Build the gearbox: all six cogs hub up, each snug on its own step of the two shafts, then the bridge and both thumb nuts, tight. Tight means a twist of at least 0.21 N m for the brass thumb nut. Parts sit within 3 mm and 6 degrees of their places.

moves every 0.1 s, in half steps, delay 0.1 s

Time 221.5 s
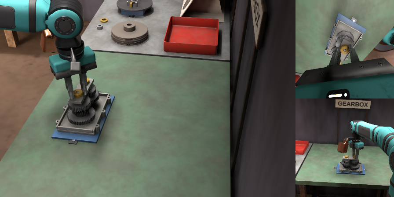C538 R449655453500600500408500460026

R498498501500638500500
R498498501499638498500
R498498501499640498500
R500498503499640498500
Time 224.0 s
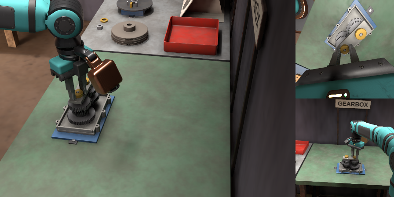C538 R449656453500600500572500570026

R500498500500502500500
hold
hold
R500498500500518500500
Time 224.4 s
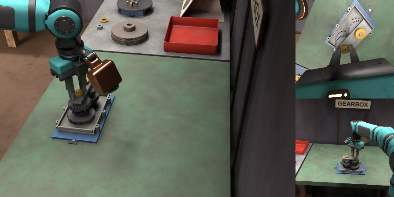C538 R449656453500600500573500569026

R500498500500536500500
R500498500500552500500
R500498500500554500500
R500498500500540500500
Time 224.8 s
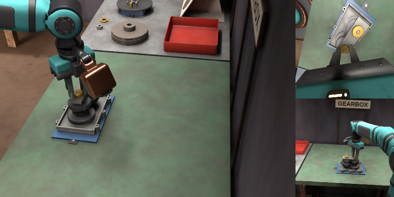C538 R449656453500600500584500554026

hold
hold
hold
hold
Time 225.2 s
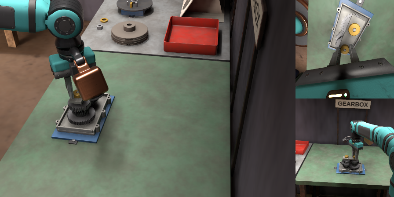C538 R449656453500600500591500542026

R500498500500518500500
R500498500500538500500
R500498500500552500500
R500498500500554500500
R500498500500540500500
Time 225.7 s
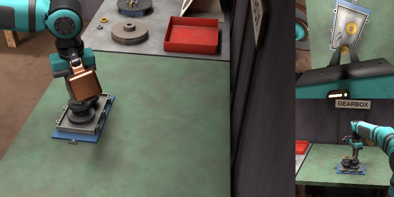C538 R449656453500600500596500527026

hold
hold
hold
hold
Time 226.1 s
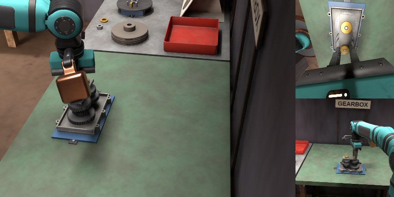C538 R449656453500600500599500510026

R500498500500518500500
R500498500500538500500
R500498500500552500500
R500498500500554500500
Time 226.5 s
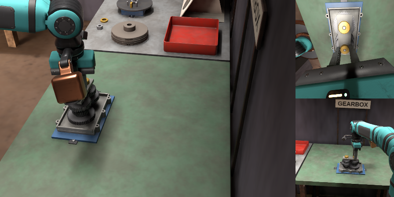C538 R449656453500600500600500498026

R500498500500540500500
hold
hold
hold
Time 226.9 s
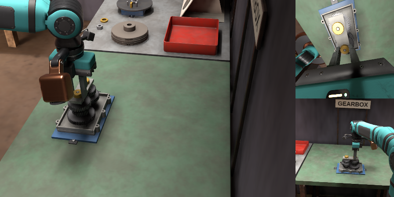C538 R449656453500600500597500477026

hold
R499498498498518501500
R497498500498536501500
R498498501500552500500
R498496501500554500500
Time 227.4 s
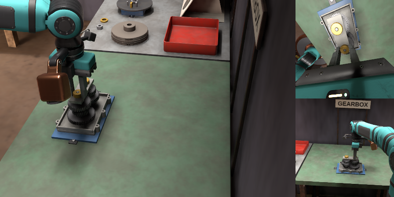C538 R449656453500600500595500470026

R498496501500540500500
hold
hold
hold
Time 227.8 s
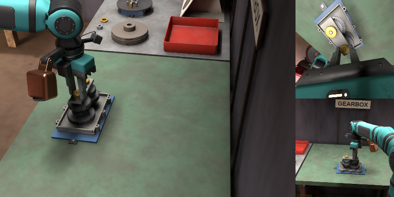C538 R449656453500600500585500447026

hold
R498496501500520500500
R498496501500538500500
R498496501500552500500
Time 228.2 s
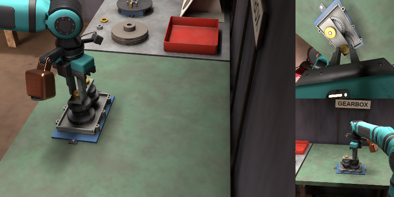C538 R449656453500600500582500443026

R498496501500554500500
R498496501500540500500
hold
hold
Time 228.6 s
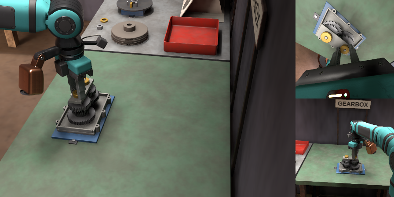C538 R449656453500600500564500423026

hold
hold
R498496501500518500500
R498496501500536500500
R498496501500552500500
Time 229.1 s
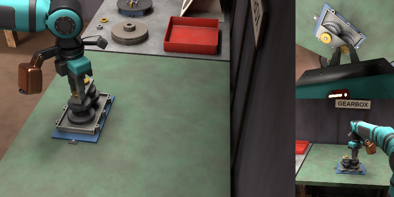C538 R449656453500600500561500421026

R498496501500554500500
R498496501500540500500
hold
hold
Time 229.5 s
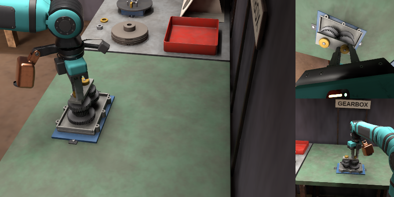C538 R449656453500600500537500407026

hold
hold
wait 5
R498496501500500500515
R498496501500500500514
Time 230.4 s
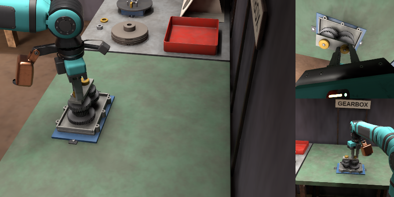C538 R449656453500600500533500406026

hold
hold
R497498500502496499500
R497498500502480499500
R497498500500458500500
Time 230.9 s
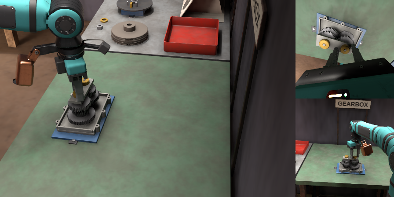C538 R449655453500600500534500406040

R497498500500424500500
R497498500500394500500
R497498500500374500500
R497498500499366498500
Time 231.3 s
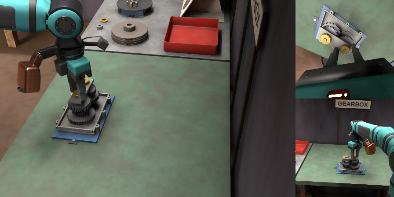C538 R449656453500600500564500423040

R498498501499362498500
R498498501499362498500
R498498501500362500500
R499498498500362500500
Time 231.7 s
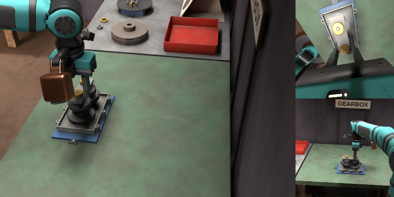C538 R449656453500600500599500488040

R499498498500362500500
R497496500502362499500
R497496500502364499500
R497498500502364499500
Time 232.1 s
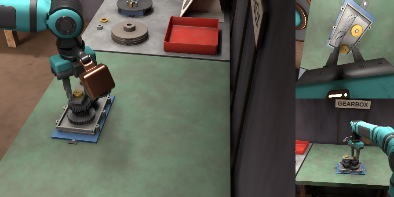C538 R449656453499600500579501561040

R497498500502364499500
R498498501500362500500
R498498501500362500500
R498498501500362500500
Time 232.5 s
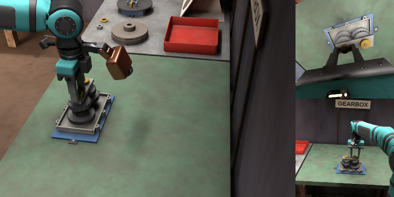C538 R449656453500600500514500599040

R497498500502362499500
R497496500502362499500
R497496500502362499500
R499498498500362500500
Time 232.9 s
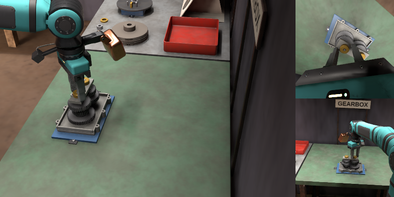C538 R449656453500600500440500580040

R499498498500364500500
R497498500500364500500
R497498500501364502500
R497498500501362502500
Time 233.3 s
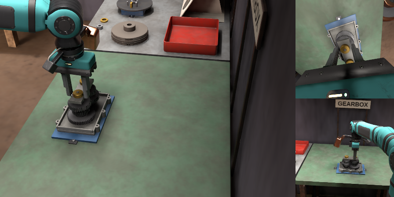C538 R449656453501600500401501516040

R498498501498362501500
R498498501500362500500
R498498501500362500500
R497498500500364500500
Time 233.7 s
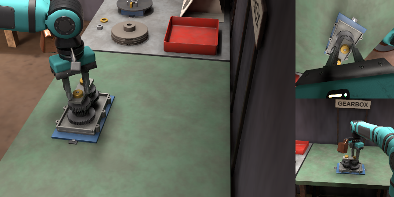C538 R449656453500600500418500442040

R499498498498382501500
R497498500498406501500
R498498501500440500500
R498498501
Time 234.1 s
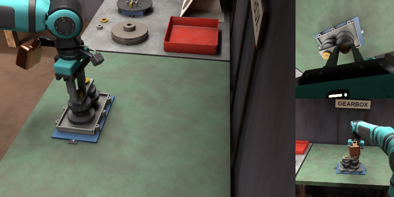C538 R449656453500600500474500404040

hold
hold
hold
R497498500500500500460
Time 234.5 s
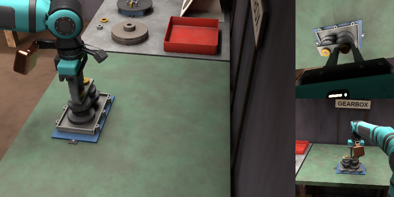C538 R449656453500600501487501401040

hold
hold
hold
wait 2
R497498500500538500500
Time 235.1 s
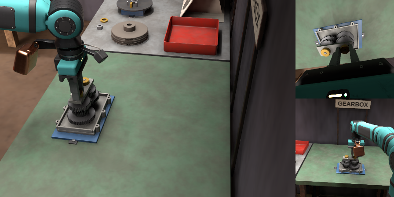C538 R449656453500600501487500401026

R497498500500578500500
R498496501500610500500
R498496501500614500500
R498496501500584500500
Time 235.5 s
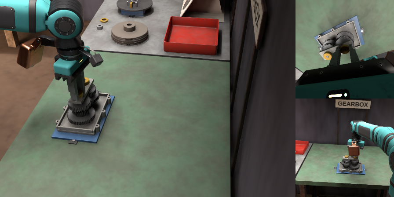C538 R449656453500600500456500410026

hold
hold
hold
hold
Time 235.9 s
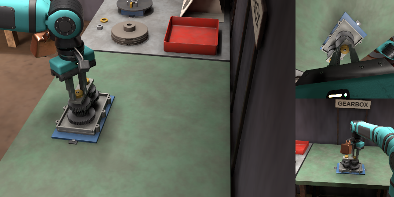C538 R449656453500600500427500432026

hold
R498496501500538500500
R498496501500578500500
R498496501500608500500
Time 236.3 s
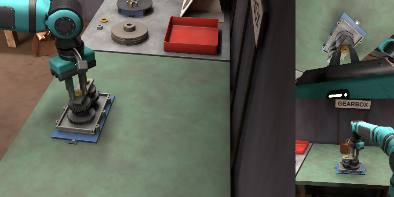C538 R449656453500600500420500440026

R498496501500614500500
R498496501500584500500
hold
hold
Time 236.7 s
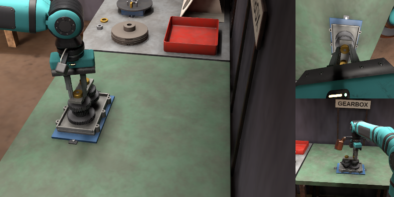C538 R449656453499600500400500491026

hold
hold
hold
R500496503499538498500
R500496503499578498500
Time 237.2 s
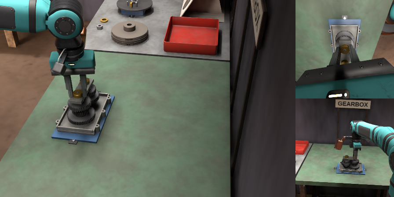C538 R449656453500600500400500495026

R500496503500610500500
R500496503502614499500
R500496503502584499500
hold
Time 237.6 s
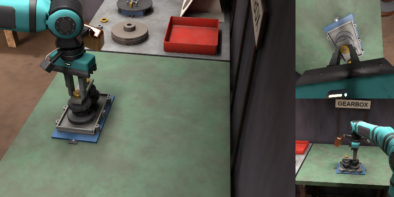C538 R449656453499600500410499543026

hold
hold
hold
hold
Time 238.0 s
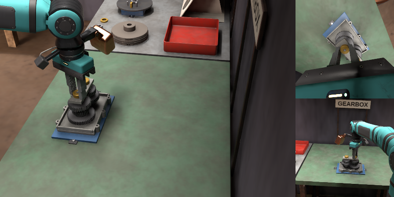C538 R449656453499600500420500561026

R498496501499540498500
R498496501499578498500
R500496500499610498500
R500496500502614499500
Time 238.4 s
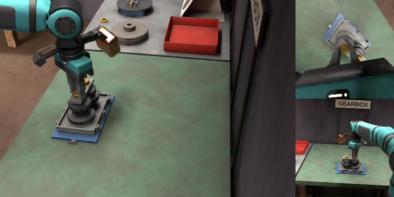C538 R449656453499600500437500578026

R498496501502586499500
hold
hold
hold
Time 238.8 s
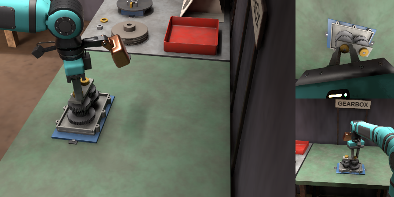C538 R449656453500600500477500597027

hold
hold
R498496501500512500500
R498496501500520500500
R498496501500528500500
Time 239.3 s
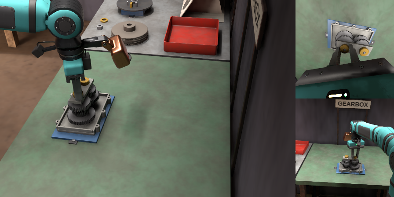C538 R449656453500600500480500598027

R497496500500530500500
R497496500500522500500
hold
hold
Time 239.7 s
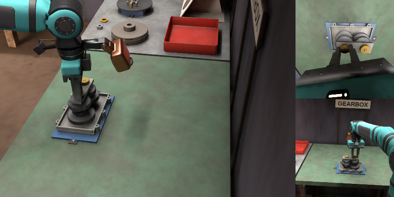C538 R449656453500600500494500600026

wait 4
R497496502
hold
hold
R498496501500510500500
R498496501500520500500
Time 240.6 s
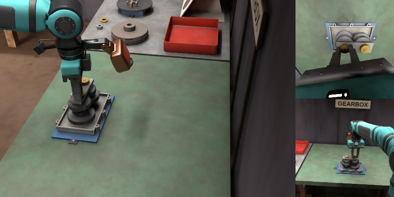C538 R449656453500600500495500600026

R498496501500528500500
R496496501500530500500
R496496501500524500500
hold
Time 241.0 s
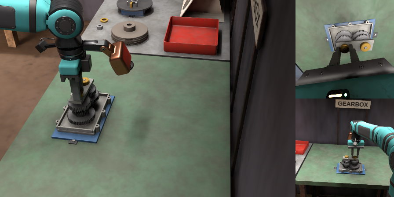C538 R449656453500600500508500600027

hold
hold
hold
R498496501500512500500
R498496501500522500500
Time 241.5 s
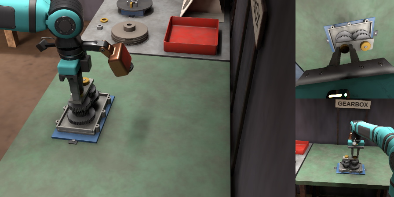C538 R449656453500600500512500599027

R498496501500530500500
R497496502500532500500
R497496502500524500500
hold
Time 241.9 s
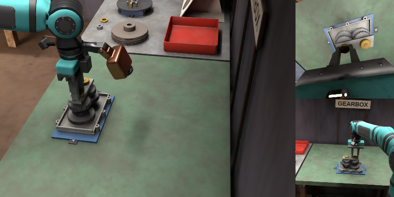C538 R449656453500600500524500597027

hold
hold
hold
R498496501500512500500
